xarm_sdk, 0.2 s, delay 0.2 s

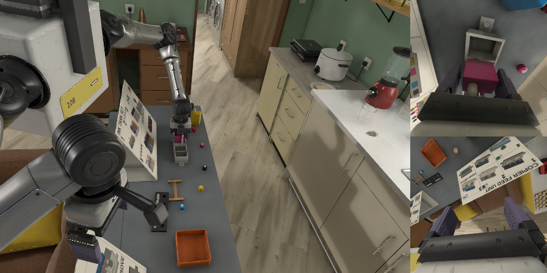R 345 -386 1361, 0 0 -100, 0 -100 0, 94. L 280 414 923, 0 1 -100, 94 34 1, 66. Base. Camera 522 -633 1791, -9 78 -62, 98 19 10
right.set_servo_cartesian([345.1, -386.0, 1361.3, 180.0, 0.0, 0.0])
right.set_gripper_position(850)
left.set_servo_cartesian([279.5, 413.5, 923.1, 179.7, -0.3, 109.7])
left.set_gripper_position(593)
base.move(0.0, 0.0, 0.0)

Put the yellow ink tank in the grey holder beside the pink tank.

right.set_servo_cartesian([345.1, -386.0, 1361.2, 180.0, 0.0, 0.0])
left.set_servo_cartesian([280.1, 414.5, 934.6, 179.6, -0.3, 109.7])
left.set_gripper_position(575)
base.move(0.0, -0.2, 0.0)
